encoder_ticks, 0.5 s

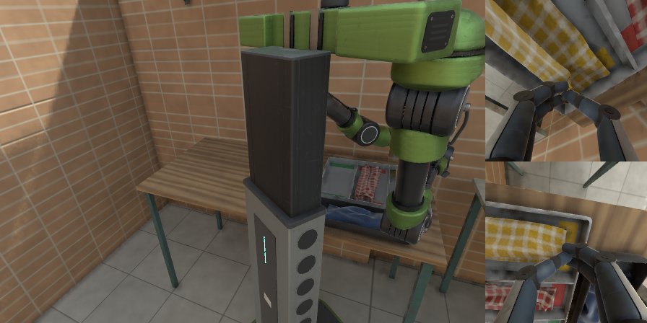R joints -21 8 101 17 -79 151, 512 -25 74, -6 -6 -100, -62 -78 8, 0, tips 0 0 140, 12 3 143, -12 4 145. L joints -13 43 42 -41 -82 -80, 734 146 56, 14 -2 -99, 19 98 1, 0, tips 0 4 141, 12 -5 144, -12 -6 145. Torso joints 688. Base. Camera -469 -543 771, 36 81 -47, 89 -45 -8
1807,2142,3201,2246,1152,3771,0,0,0,140,12,3,143,-12,4,145,1900,2539,2531,1578,1117,1134,0,0,4,141,12,-5,144,-12,-6,145,688,0,0,2048

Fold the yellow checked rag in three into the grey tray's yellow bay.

1755,2148,3156,2205,1170,3813,0,0,13,132,12,-9,137,-12,-11,137,1919,2529,2522,1579,1119,1110,0,0,-10,133,12,7,138,-12,7,138,688,0,0,2048
